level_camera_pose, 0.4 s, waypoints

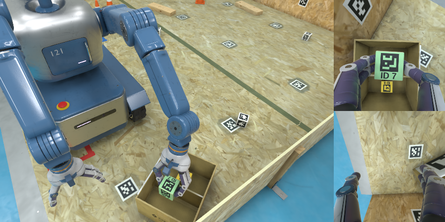R -265 651 288, 0 100 0, 82 0 57, 126, tips 0 -75 146, 12 74 147, -12 74 147. L 18 680 312, -15 93 -34, -88 3 47, 45, tips 0 31 145, 12 -31 147, -12 -31 147. Camera 881, 1 72 69, 100 -1 0
R434663322500600500582500557126t500500500i500500500m500500500 L505670328485593466412503547045t500500500i500500500m500500500

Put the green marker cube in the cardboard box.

L503670325486593465411504546031t500467488i500526492m500526492
